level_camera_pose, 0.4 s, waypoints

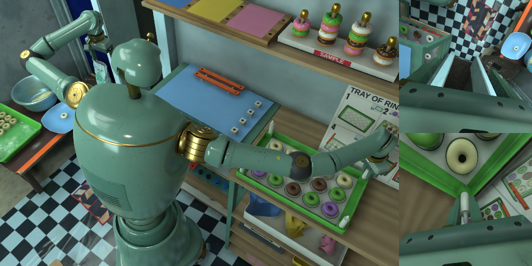R 590 1050 656, 15 99 4, -25 0 97, 17. L -468 936 1214, 0 100 0, -88 0 47, 110. Base. Camera 1105, -3 77 64, 100 3 0
R648763414515599504475500597017 L383734553500600500412500547110 B500500500

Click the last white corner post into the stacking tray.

R647763414515599504475500597034
